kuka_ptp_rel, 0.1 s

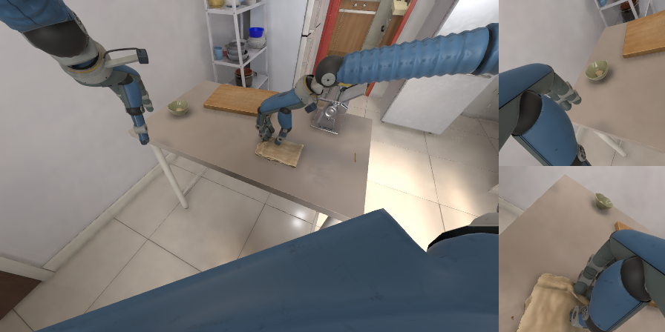R joints 117 63 52 115 -94 -37 14, 624 -304 36, -1 -1 -100, 78 62 -1, 26, tips 26 49 198, 37 100 199, 7 101 200, -22 102 194. L joints 154 -16 4 110 30 -6 -14, 697 136 167, 0 0 -100, -100 0 0, 154, tips 26 17 196, 37 -167 198, 7 -168 200, -22 -169 194. Torso joints 101. Camera 93 -28 523, 63 -21 -75, -32 -95 0

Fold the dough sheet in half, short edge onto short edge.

R: PTP_REL {A1 -0.06, A2 -0.07, A3 -0.05, A4 0.03, A5 -0.17, A6 0.10, A7 0.19}
R: GRIP(26.3)
